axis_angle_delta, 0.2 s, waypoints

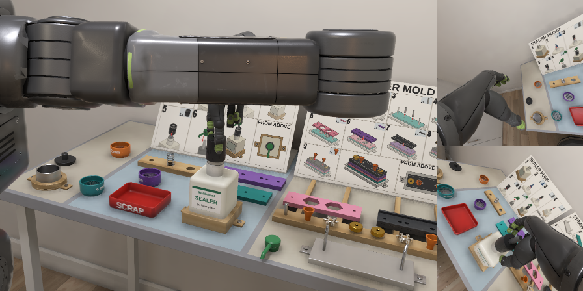R 354 -409 187, -1 0 -100, 99 11 -1, 58, tips 15 10 124, 24 83 125, 7 83 125, -10 40 66, -21 39 60. L 497 -81 472, 0 0 -100, -100 0 0, 96, tips 15 12 123, 21 -106 124, 4 -106 125, -13 -107 122, -28 -104 102. Camera -523 -413 516, 93 0 -36, 2 -100 5

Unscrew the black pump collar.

right position: 0.1 0.1 0.1; rotation: -0.01 -0.02 -1.00 22.5; gripper: 5.8; thumb: 0.0 0.0 0.0; index: 0.0 0.0 0.0; middle: 0.0 0.0 0.0; ring: 0.0 0.0 0.0; little: 0.0 0.0 0.0
left position: 0.0 0.0 0.0
